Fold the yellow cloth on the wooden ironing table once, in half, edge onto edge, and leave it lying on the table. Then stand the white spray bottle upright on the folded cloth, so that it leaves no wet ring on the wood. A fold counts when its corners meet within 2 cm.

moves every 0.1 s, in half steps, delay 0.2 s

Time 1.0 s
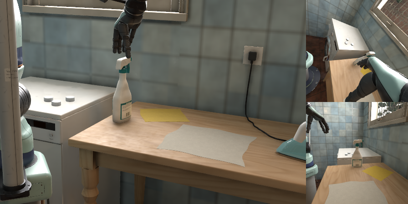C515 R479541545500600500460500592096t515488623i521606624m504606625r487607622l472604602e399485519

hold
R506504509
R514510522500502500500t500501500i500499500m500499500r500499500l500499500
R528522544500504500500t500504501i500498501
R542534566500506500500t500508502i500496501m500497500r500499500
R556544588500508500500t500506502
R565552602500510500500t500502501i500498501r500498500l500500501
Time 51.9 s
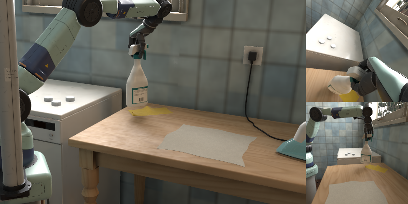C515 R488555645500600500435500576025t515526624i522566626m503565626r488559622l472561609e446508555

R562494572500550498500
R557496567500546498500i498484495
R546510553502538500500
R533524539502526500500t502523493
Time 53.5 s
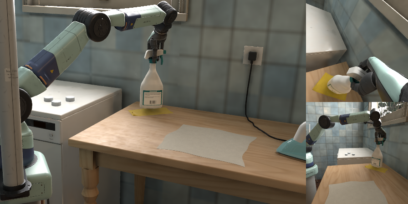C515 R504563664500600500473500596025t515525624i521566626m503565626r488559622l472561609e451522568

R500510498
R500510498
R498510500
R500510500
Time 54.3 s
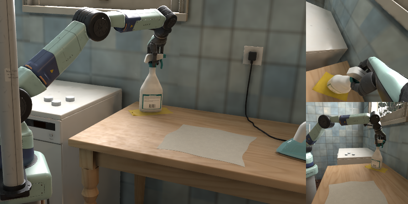C515 R504568664500600500473500596025t515525624i521566626m503565626r488559622l472561609e451521568

R500514500
R500494500
R500494500
hold
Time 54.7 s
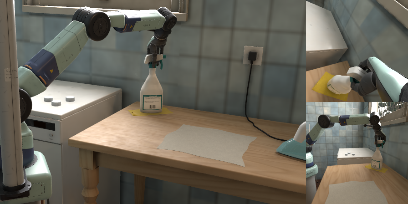C515 R504568664500600500473500596025t515525624i521566626m503565626r488559622l472561609e451521568

Rt501523493m501491496
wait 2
R500498498
R500504498t501519495i500487496m501493497
Rt500506499i500496499m500497499
R500504500t500499500i500501500m500501500r500501500l500501500
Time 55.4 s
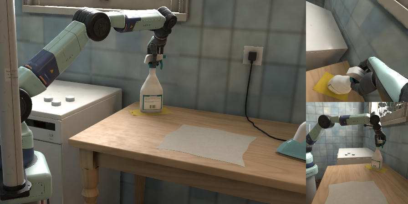C515 R504568664500600500473500596025t515525624i521566626m504565626r488559622l472561609e451521568

Rt500497500i499504500m500503500r500504500l500504500
Rt500496500i499505500m500506500r500506500l500506500
Rt500486499i500516499m500515499r500519500l499518501
Rt500483499i500516499m500515500r500517500l500520501
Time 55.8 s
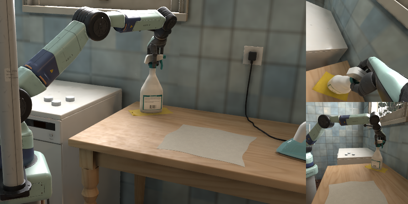C515 R504568664500600500473500596029t515522625i521567626m504566626r488560622l472562609e451521568

Rt500486499m500512500l500516500
Rt500497500i500504500r500509499l501508499
Rt500503500
hold
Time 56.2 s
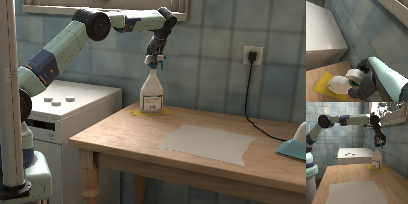C515 R504569664500600500473500596062t515506624i521584625m504583625r488578622l471584610e451521568

Ri500499500
R500498500
R500486500502500500500
R500470500504502497500
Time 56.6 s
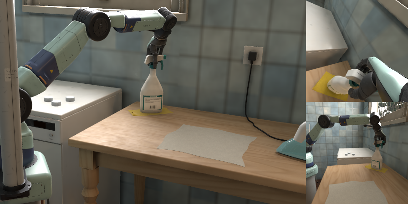C515 R504569664500600500473500596061t515508624i521585625m504585625r488585621l472587610e451521568

R500446498506504497500
R500428498507504495500
R500414498509504494500
R497408496511504494500
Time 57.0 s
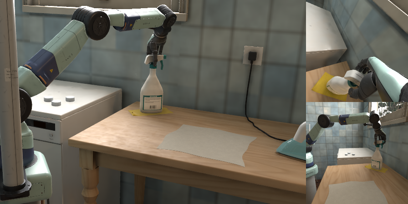C515 R504565664501600501473499596061t515509624i521584625m504585625r488585621l472587610e450520567

R492408489509504494500
R484414478506504497500
R466426455500500500500
R450442434493498505500
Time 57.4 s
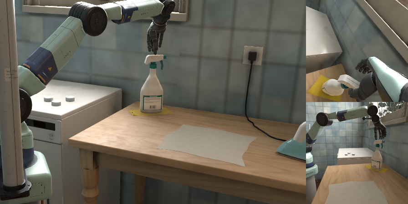C515 R504551663504600507476495597061t515509624i521584625m504585625r488585621l472587610e448516565

R442454423489494506500
R444464427487494508500
R455474441
R468482457493496505500
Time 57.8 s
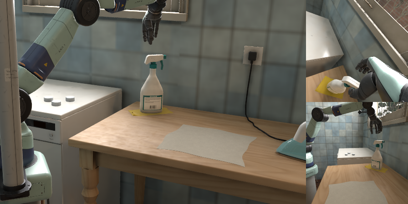C515 R497540654503600505475496597061t515509624i521584625m504585625r488585621l472587610e442507558

R481490475
hold
hold
hold
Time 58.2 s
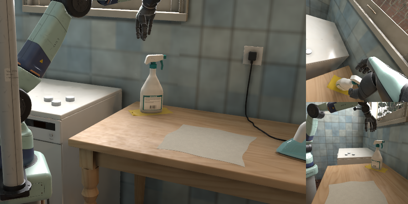C515 R491536646500600501473499596061t515509624i521584625m504585625r488585621l472587610e437502552

hold
hold
hold
hold
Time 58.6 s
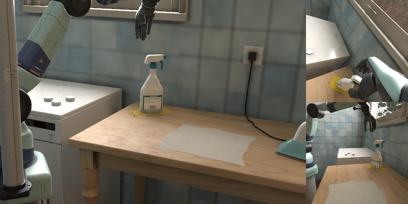C515 R490536646500600500473500596061t515509624i521584625m504585625r488585621l472587610e437501552

hold
hold
hold
hold
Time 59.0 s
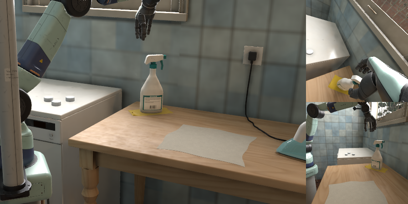C515 R490536646500600500473500596061t515509624i521584625m504585625r488585621l472587610e437502552

done
